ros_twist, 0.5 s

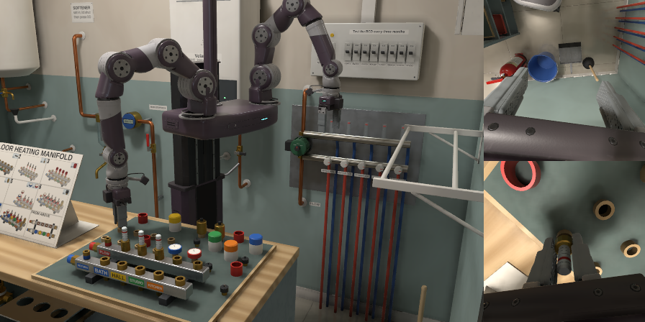R -11 -482 908, 0 0 -100, 97 -24 0, 23. L 322 256 1154, 0 0 -100, 0 100 0, 94. Base. Camera 1166 -1248 1505, -62 73 -28, 76 65 0

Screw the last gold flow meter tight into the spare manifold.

right_twist: {linear: {x: 0.129, y: -0.028, z: 0.129}, angular: {x: -0.01, y: 0.00, z: 0.97}}
right_gripper: {position: 0.000}
left_twist: {linear: {x: -0.001, y: 0.000, z: 0.000}, angular: {x: 0.00, y: 0.00, z: 0.00}}
left_gripper: {position: 0.094}
cmd_vel: {linear: {x: 0.000, y: 0.000}, angular: {z: 0.000}}
